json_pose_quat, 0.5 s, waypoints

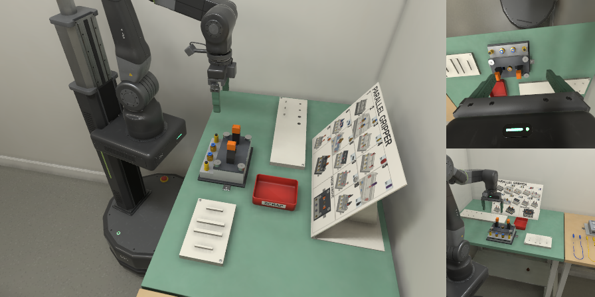R 404 -11 234, 3 1 -100, -24 97 0, 110. Base. Camera 773 -735 774, -33 65 -68, 89 45 -1
{"arm": {"position": [0.404, -0.011, 0.234], "rotation": [0.016, -0.122, 0.992, 0.001], "gripper": 0.110}, "base": [0.000, 0.000, 0.000]}

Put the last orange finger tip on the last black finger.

{"arm": {"position": [0.398, -0.011, 0.238], "rotation": [0.000, -0.126, 0.992, -0.001]}}
